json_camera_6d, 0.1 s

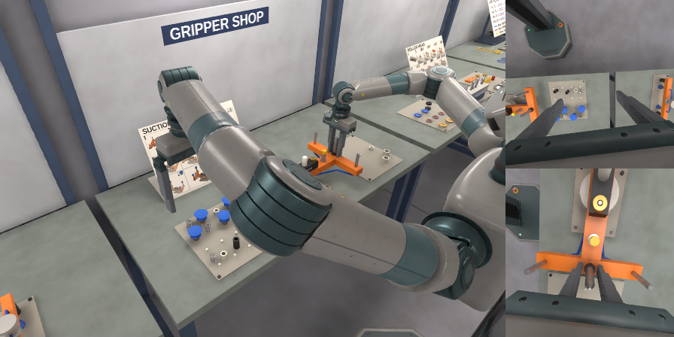R 339 -70 1399, 1 81 59, -61 -46 64, 35. L -132 55 791, 1 80 59, -73 42 -55, 128. Base. Camera 887, -2 -81 -59
{"right": {"position": [0.339, -0.070, 1.399], "rotation": [-0.792, 0.371, -0.485, -0.611, -0.462, 0.643], "gripper": 0.035}, "left": {"position": [-0.132, 0.055, 0.791], "rotation": [0.688, 0.422, -0.590, -0.725, 0.417, -0.548], "gripper": 0.128}, "base": [0.000, 0.000, 0.000]}

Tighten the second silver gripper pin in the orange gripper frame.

{"right": {"position": [0.340, -0.070, 1.399], "rotation": [-0.323, 0.564, -0.760, -0.946, -0.179, 0.269], "gripper": 0.035}, "left": {"position": [-0.132, 0.055, 0.791], "rotation": [0.688, 0.422, -0.590, -0.725, 0.416, -0.548], "gripper": 0.128}, "base": [0.000, 0.000, 0.000]}
